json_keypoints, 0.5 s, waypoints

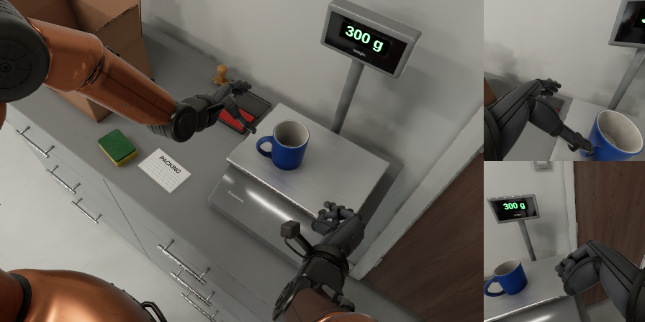R 504 -216 1115, 56 63 -54, 79 -60 11, 0, tips 18 37 68, 15 39 104, 5 36 63, -8 33 56. L 625 39 1084, 53 -57 -63, -74 -68 -1, 81, tips 13 21 98, 18 -99 98, 4 -100 99, -10 -100 96. Camera 174 -274 1705, 44 33 -83, 61 -79 1
{"right": {"points": [437.8, -292.5, 1179.2, 496.5, -210.3, 1113.6, 512.3, -222.3, 1115.7], "thumb": [17.7, 36.7, 67.6], "index": [14.9, 38.7, 104.1], "middle": [5.4, 36.5, 62.6], "ring": [-8.4, 33.3, 56.0]}, "left": {"points": [561.1, 107.5, 1159.4, 588.0, 5.0, 1083.9, 662.0, 73.1, 1084.7], "thumb": [12.8, 20.5, 97.8], "index": [17.9, -99.0, 98.0], "middle": [3.6, -99.9, 99.1], "ring": [-10.0, -100.3, 95.9]}}

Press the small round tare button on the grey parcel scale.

{"right": {"points": [425.1, -265.6, 1111.3, 488.9, -194.7, 1037.8, 505.0, -203.3, 1046.2], "thumb": [18.1, 37.3, 68.3], "index": [14.0, 39.8, 105.1], "middle": [5.4, 36.2, 62.6], "ring": [-8.4, 33.1, 56.4]}, "left": {"points": [587.1, 216.5, 1138.2, 597.7, 123.1, 1048.3, 677.5, 184.3, 1050.4], "thumb": [13.0, 20.5, 97.8], "index": [18.1, -99.6, 97.7], "ring": [-9.9, -99.9, 96.1]}}
